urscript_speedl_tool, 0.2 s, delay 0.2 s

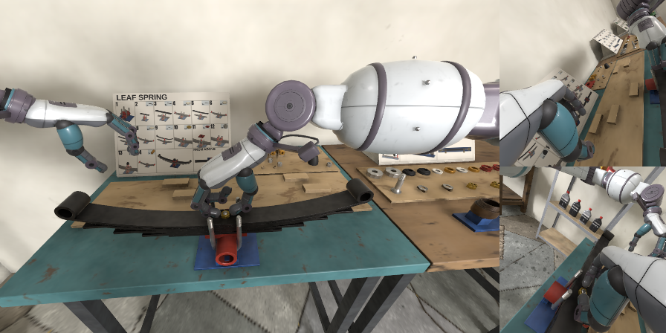R -54 301 303, -7 100 -1, -98 -7 -19, 6, tips 24 39 133, 26 77 136, 9 54 93. L -335 228 427, 19 97 18, -69 26 -68, 57, tips 21 -19 153, 30 -97 155, 6 -96 155. Base. Head -4 31. Camera 397, 0 52 86, 100 0 0

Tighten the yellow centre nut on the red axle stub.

speedl(in_tool([0.000, 0.002, 0.000, 0.00, -0.01, -0.21]), a=5) # right
rq_move(242) # right
set_thumb([0.000, 0.000, 0.000]) # right
set_index([0.000, 0.000, 0.000]) # right
set_middle([0.000, 0.000, 0.000]) # right
speedl(in_tool([0.000, 0.000, 0.000, 0.00, 0.00, 0.00]), a=5) # left
rq_move(134) # left
set_thumb([0.000, 0.000, 0.000]) # left
set_index([0.000, 0.000, 0.000]) # left
set_middle([0.000, 0.000, 0.000]) # left
set_base([0.000, 0.000, 0.00])
set_head([0.00, 0.00])
